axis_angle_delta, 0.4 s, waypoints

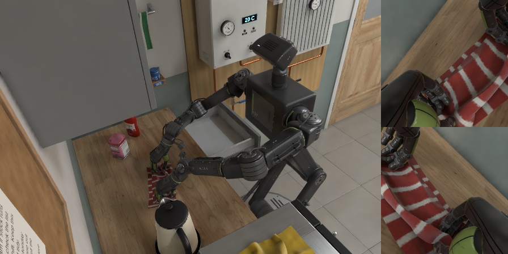R 580 -150 925, 2 1 -100, 99 13 2, 13, tips 15 33 123, 21 60 124, 4 62 124, -13 58 122, -27 60 109. L 615 18 926, 1 1 -100, -91 42 -1, 18, tips 15 -31 124, 21 -64 125, 4 -65 125, -12 -60 122, -28 -62 110. Base. Camera 798 879 2002, -28 -73 -62, -90 43 -9

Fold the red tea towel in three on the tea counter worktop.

right position: -0.5 0.0 -0.5; rotation: -0.21 0.97 -0.11 0.5; gripper: 3.3; thumb: 0.0 -1.2 0.1; index: 0.0 1.2 0.1; middle: 0.0 0.9 0.1; ring: 0.0 1.3 0.0; little: -0.1 1.3 0.0
left position: -0.1 0.1 -0.5; rotation: 0.51 0.85 0.15 0.5; gripper: 2.0; thumb: -0.1 0.1 0.0; index: 0.0 -0.1 0.0; middle: 0.0 -0.1 0.0; ring: 0.0 -0.1 0.0; little: 0.0 -0.1 0.0
